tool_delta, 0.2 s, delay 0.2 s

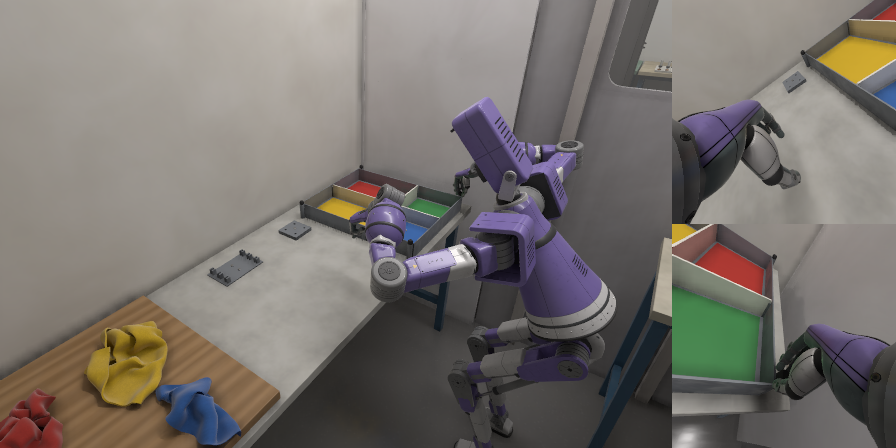R 542 875 1670, 0 100 0, -49 0 87, 14, tips 16 33 124, 22 61 126, 3 62 127, -12 55 122. L 75 797 1199, 0 100 0, 82 0 -57, 39, tips 15 -10 124, 15 -84 125, 6 -44 74, -10 -40 66. Base. Camera 1760, -1 52 85, 100 2 0

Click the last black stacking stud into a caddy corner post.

R500500500500500500514t499494500i499507500m500507499r500511499 L500500500500500500501t500500500i500501500m500500500r500500500
